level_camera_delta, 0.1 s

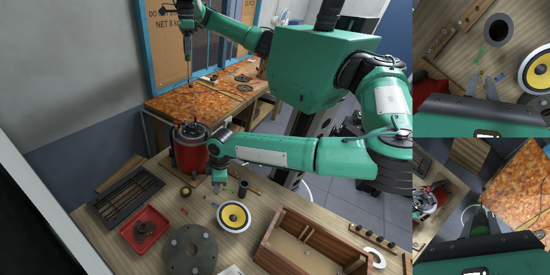R -77 200 876, 0 100 0, -22 0 97, 29. L 58 559 434, 0 100 0, -1 0 -100, 19. Base. Camera 602, 2 61 79, 100 -4 0

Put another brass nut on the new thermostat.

R500500500500500500471 L500503500500491500503 B500500500
